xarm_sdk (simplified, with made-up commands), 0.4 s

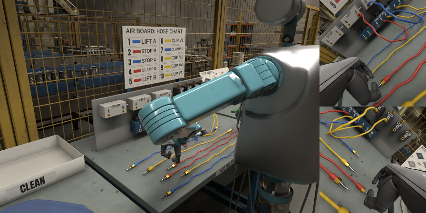R 325 -370 38, 0 0 -100, 100 -1 0, 10, tips 18 29 106, 18 65 108, 6 43 74. L 337 266 37, 0 0 -100, -100 2 0, 6, tips 18 -31 105, 18 -61 106, 6 -43 73. Base. Camera -222 882 541, 68 -67 -30, -70 -71 0
right.set_servo_cartesian([325.1, -370.2, 37.9, 179.9, 0.0, 89.6])
right.set_gripper_position(87)
right.move_thumb(17.6, 29.2, 106.3)
right.move_index(17.8, 64.8, 108.2)
right.move_middle(6.0, 43.3, 74.1)
left.set_servo_cartesian([337.0, 266.3, 37.1, -179.9, -0.2, -91.2])
left.set_gripper_position(51)
left.move_thumb(17.6, -31.2, 104.7)
left.move_index(18.4, -60.5, 105.8)
left.move_middle(6.2, -43.4, 73.0)
base.move(0.0, 0.0, 0.0)

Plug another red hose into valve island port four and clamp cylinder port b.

right.set_servo_cartesian([324.8, -350.6, 11.3, 179.9, 0.1, 88.8])
right.set_gripper_position(91)
right.move_thumb(17.7, 29.0, 106.3)
right.move_index(17.7, 64.8, 108.1)
right.move_middle(5.7, 43.7, 73.9)
left.set_servo_cartesian([341.5, 238.1, 4.6, -179.9, -0.2, -91.2])
left.set_gripper_position(85)
left.move_thumb(17.6, -29.2, 106.7)
left.move_index(17.4, -64.5, 107.8)
left.move_middle(6.2, -43.4, 74.0)
base.move(0.1, -0.1, 0.0)
